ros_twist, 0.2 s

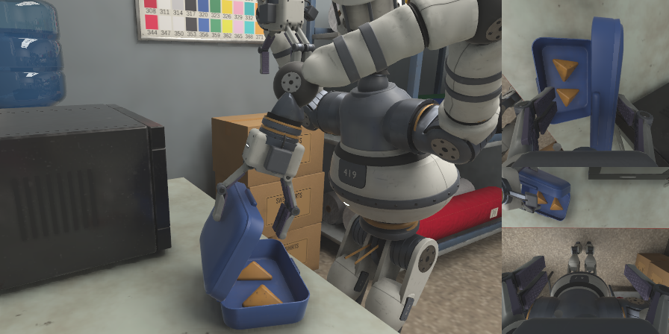R 279 -29 359, 0 0 -100, 0 -100 0, 120. L 460 151 131, 29 -10 -95, 89 -33 31, 96. Camera 744 643 380, -48 -83 -27, -86 50 0

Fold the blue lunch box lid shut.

right_twist: {linear: {x: 0.000, y: 0.000, z: 0.000}, angular: {x: 0.00, y: 0.00, z: 0.00}}
right_gripper: {position: 0.120}
left_twist: {linear: {x: -0.093, y: 0.029, z: -0.105}, angular: {x: -0.05, y: -0.07, z: 0.00}}
left_gripper: {position: 0.096}
